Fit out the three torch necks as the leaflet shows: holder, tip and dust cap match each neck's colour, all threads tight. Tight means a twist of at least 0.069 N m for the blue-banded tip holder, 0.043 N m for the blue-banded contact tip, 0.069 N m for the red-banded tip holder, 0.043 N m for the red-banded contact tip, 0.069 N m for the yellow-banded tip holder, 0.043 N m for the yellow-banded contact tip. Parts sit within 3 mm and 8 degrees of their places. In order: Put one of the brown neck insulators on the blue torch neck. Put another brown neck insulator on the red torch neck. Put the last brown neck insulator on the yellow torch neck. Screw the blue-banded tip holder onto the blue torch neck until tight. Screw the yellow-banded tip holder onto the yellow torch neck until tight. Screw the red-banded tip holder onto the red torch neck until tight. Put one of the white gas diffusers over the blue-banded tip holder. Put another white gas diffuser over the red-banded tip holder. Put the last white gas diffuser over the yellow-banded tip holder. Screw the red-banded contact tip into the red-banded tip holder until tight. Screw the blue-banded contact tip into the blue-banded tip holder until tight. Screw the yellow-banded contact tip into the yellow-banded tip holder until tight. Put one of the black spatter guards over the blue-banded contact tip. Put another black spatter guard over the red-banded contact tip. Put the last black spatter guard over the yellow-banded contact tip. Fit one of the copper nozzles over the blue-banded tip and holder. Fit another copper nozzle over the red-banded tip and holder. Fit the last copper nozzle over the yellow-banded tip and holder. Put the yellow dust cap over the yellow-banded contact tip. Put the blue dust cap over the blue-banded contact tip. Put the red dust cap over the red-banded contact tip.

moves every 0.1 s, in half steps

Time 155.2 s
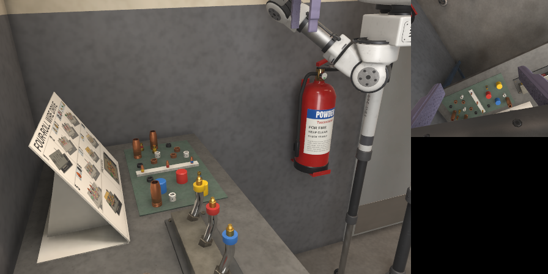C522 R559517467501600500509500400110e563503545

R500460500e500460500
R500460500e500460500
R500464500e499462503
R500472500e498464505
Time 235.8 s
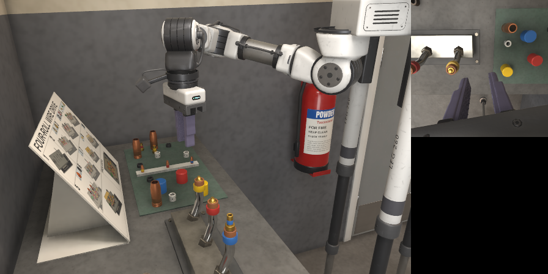C522 R484574425500600500445500583028e506529512

R462518597503454501500
R464518598501454502500
R464518598500454500500e550514560
R462518599502454499500e550512554
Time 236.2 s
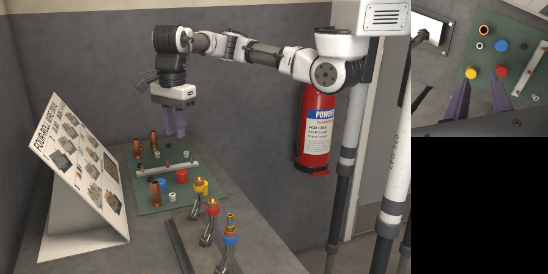C522 R476578446500600500420500560028e517534526

R462518599502454499500e547520549
R462518599500454500500e544524543
R462518599501454502500e542526538
R462518597503454501500
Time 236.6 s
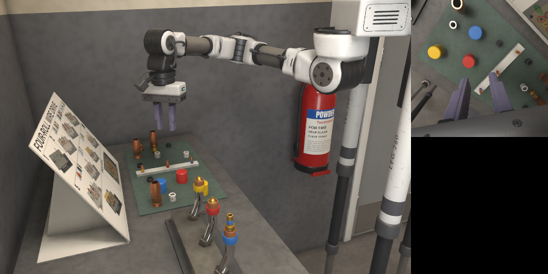C522 R468582468500600500404500529028e526539535

R462518597502454499500
R462518599500454500500
R462520599501454502500
R462520599503454501500
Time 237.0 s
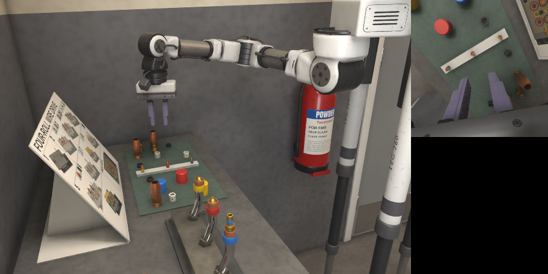C522 R459586489500600500400500495028e533542540

R463524597502454499500
R465530596500456500500
R466544589501464502500
R470558578501474502500
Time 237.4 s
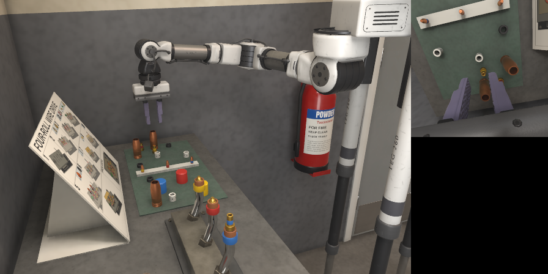C522 R452593510500600500406500465028e536545542

R481576549502486499500
R491586519
R497574504501498502500
R500554500e504534498
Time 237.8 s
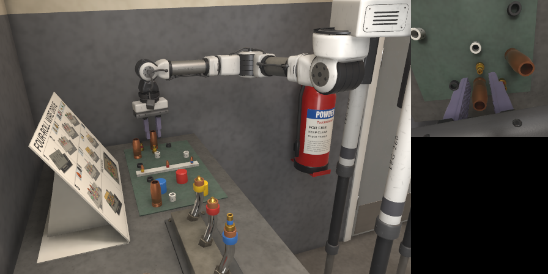C522 R449609517501600500409501458028e536553542

R501528497
hold
hold
hold
